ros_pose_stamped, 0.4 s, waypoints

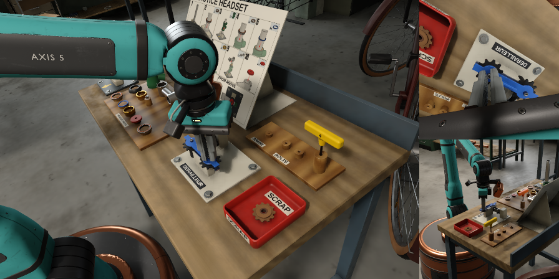R 477 17 882, 0 0 -100, -90 44 1, 7. Camera 444 -429 1291, 7 77 -64, 96 -22 -15
pose: {position: {x: 0.4769, y: 0.0175, z: 0.8818}, orientation: {x: 0.530, y: -0.848, z: -0.003, w: 0.001}}
gripper: {position: 0.0069}

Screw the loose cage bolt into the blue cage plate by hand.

pose: {position: {x: 0.4774, y: 0.0171, z: 0.8820}, orientation: {x: 0.034, y: -0.999, z: -0.003, w: -0.001}}
gripper: {position: 0.0000}
